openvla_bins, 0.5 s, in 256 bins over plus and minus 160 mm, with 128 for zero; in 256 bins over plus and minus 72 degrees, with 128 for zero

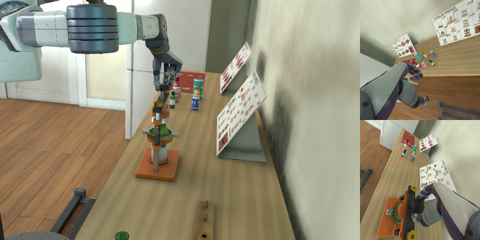R -57 -116 1146, -9 92 37, 49 -29 83, 40, tips 16 20 124, 24 73 126, 6 76 126, -10 41 57, -21 40 52. L -309 -392 1574, -6 92 38, -90 11 -42, 52, tips 15 -13 124, 24 -80 125, 7 -80 125, -10 -40 66, -21 -39 60. Base. Camera 636, 7 -92 -38

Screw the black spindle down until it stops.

128 128 129 123 213 163 66 128 128 128 128 128 128 128 128 128 127 129 127 128 128 128 128 128 128 128 128 128 140 128 128 128 128 128 128 128 128 128 128 128 128 128 128 128 128 128 128
